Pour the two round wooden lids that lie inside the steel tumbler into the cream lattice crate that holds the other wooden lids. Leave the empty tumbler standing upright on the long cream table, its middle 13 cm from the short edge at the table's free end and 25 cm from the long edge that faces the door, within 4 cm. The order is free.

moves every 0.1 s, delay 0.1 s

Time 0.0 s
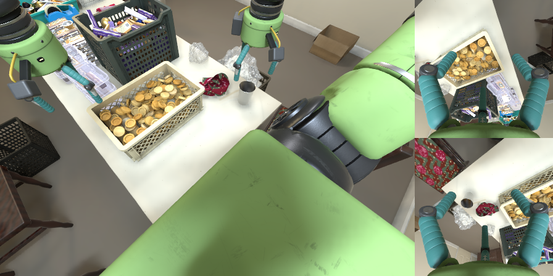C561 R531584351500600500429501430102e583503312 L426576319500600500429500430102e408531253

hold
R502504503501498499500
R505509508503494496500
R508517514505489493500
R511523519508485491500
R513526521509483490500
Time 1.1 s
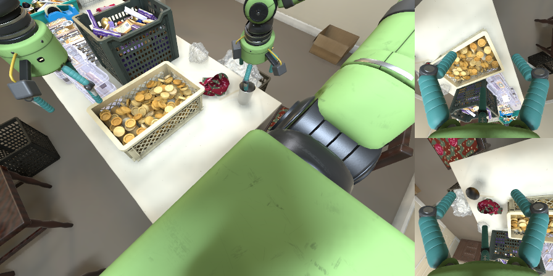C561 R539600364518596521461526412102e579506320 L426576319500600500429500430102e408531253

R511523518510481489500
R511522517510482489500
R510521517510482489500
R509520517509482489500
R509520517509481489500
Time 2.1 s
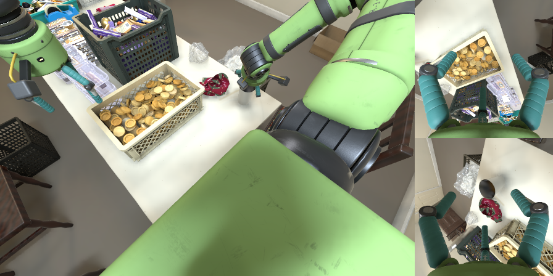C561 R547618378525577558524554419102e574518332 L426576319500600500429500430102e408531253

R504515511510481489500
R504515510510481489500
R503514509509481489500
R502514508509482489500
R501513507509482489500
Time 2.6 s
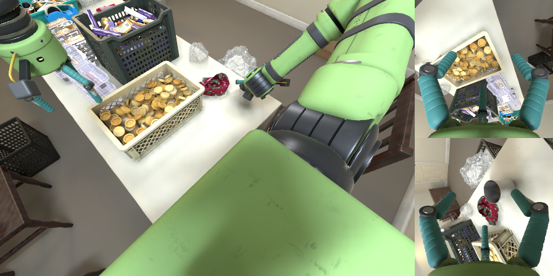C561 R548625383516563576556557440102e576529336 L426576319500600500429500430102e408531253

R501513507510481489500
R501512507510481489500
R502512506510481489500
R501511505510481489500
R500511505509481489500
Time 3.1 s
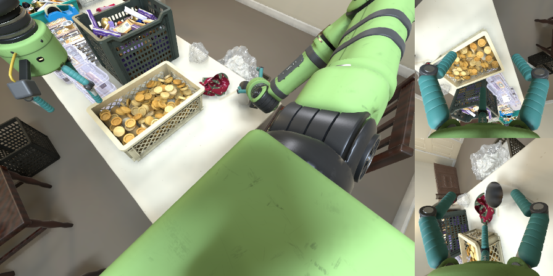C561 R549630386505551586577553464102e578538336 L426576319500600500429500430102e408531253

R499509503508484490500
R499506502506487492500
R499503501504492495500
hold
hold
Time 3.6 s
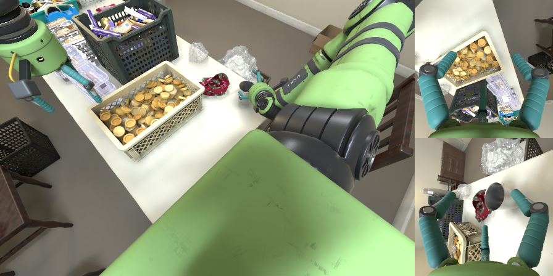C561 R549632387492542590588545486102e581544335 L426576319500600500429500430102e408531253

hold
R499509507
R498518516
R498528526
R498532532
R499532532
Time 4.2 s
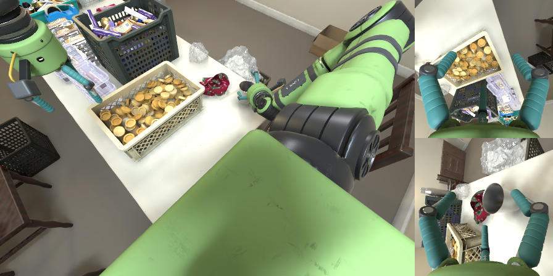C561 R548637392492542590588545486102e585552332 L426576319500600500429500430102e408531253

R499528528e510553475
R498520521e503538483
R498513513
R498506507
hold
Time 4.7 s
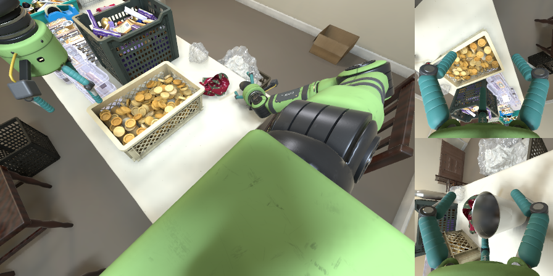C561 R547649403492542590588545486102e589573323 L426576319500600500429500430102e408531253

hold
R500500500500500500460
R500500500500500500460
R500500500500500500460
R500500500500500500460
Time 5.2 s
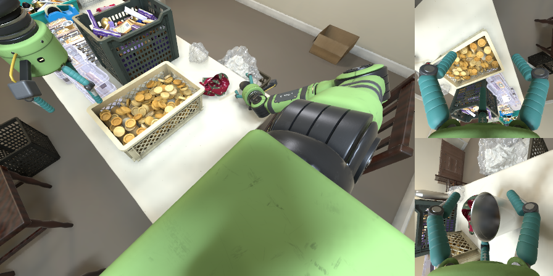C561 R547649403492542590588545486081e589573323 L426576319500600500429500430102e408531253

R500500500500500500490
R500500500500500500490
R500500500500500500490
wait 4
Re501504497
Re504510490
Re507515483
Re507520479
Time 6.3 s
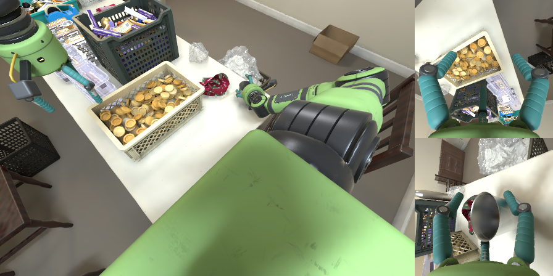C561 R547649403492542590588545486080e590576320 L426576319500600500429500430102e408531253

Re506523476
Re505525474
Re503527472
Re500528472
Re497528472
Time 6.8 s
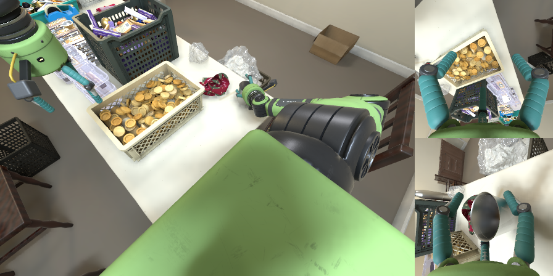C561 R547649403492542590588545486080e592586310 L426576319500600500429500430102e408531253

Re494528473
Re492528474
Re490527475
Re488526477
Re486525478
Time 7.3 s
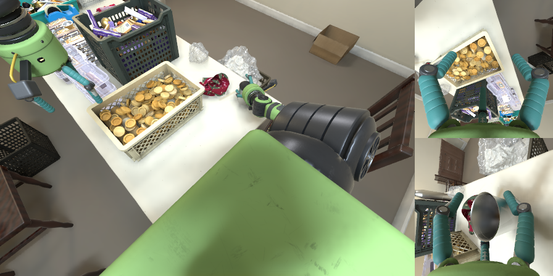C561 R547649403492542590588545486080e590596301 L426576319500600500429500430102e408531253

R500495501e491517484
R500486500e499504492
R498469501
R496452500501499499500
R490438500504496496500
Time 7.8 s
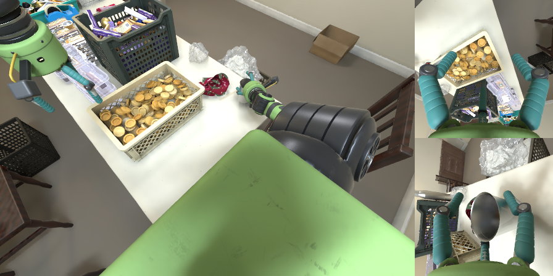C561 R547643403492542590588545486080e588601295 L426576319500600500429500430102e408531253

R485431499507493493500
R478431499510490490500
R472435498511488487500
R464442498513486486500
R457449497513486485500
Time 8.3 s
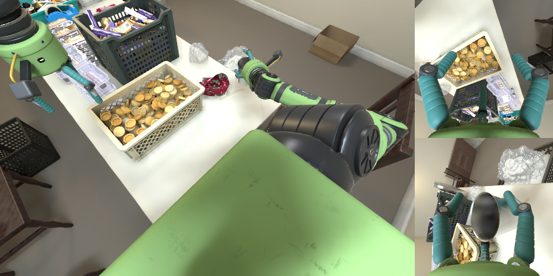C561 R537613403485532594595532505080e597584302 L426576319500600500429500430102e408531253

R450457496514486486500
R445465494514486486500
R442475492513486486500
R439484491513485485500
R435493491513485485500e475500534
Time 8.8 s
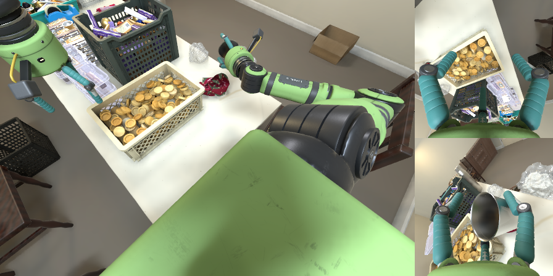C561 R514599400470518594596508529080e593579315 L426576319500600500429500430102e408531253

R433500492513485485500e469513529
R431506493513486486500
R429511492513485486500
R429517491513485486500
R431521491512485485500
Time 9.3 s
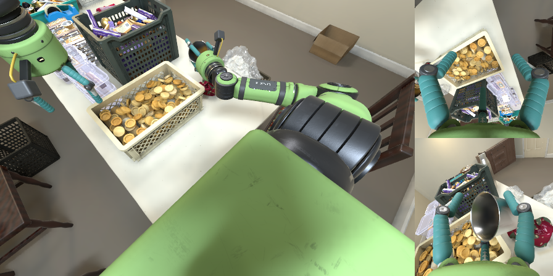C561 R488600397456509589588483545080e581586323 L426576319500600500429500430102e408531253

R432525491512485485500
R432528491512485486500
R433532491513485486500
R436536491513485485500
R444536492512486486500
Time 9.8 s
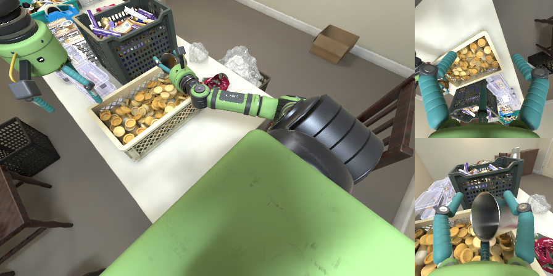C561 R457612394438503578568453556080e557602325 L426576319500600500429500430102e408531253

R455533494510488488500
R469524496506491491500
R484515497503495495500
R494506498
hold
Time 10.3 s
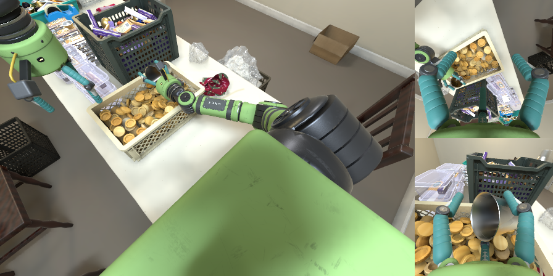C561 R444621392430504571555440558080e548605325 L426576319500600500429500430102e408531253

hold
hold
R500500500515499484500
R500500500531499469500
R500499501544498456500
R500500500547498453500
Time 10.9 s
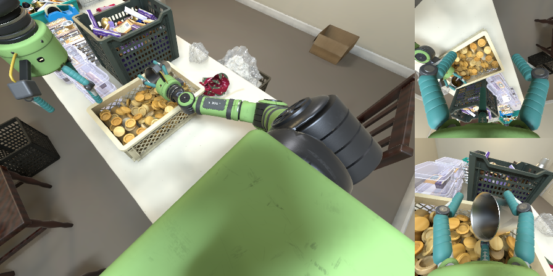C561 R444622392430504571539419543080e548602328 L426576319500600500429500430102e408531253

R501499501547497452500
R501499500545497454500
R501499500532498467500
hold
hold
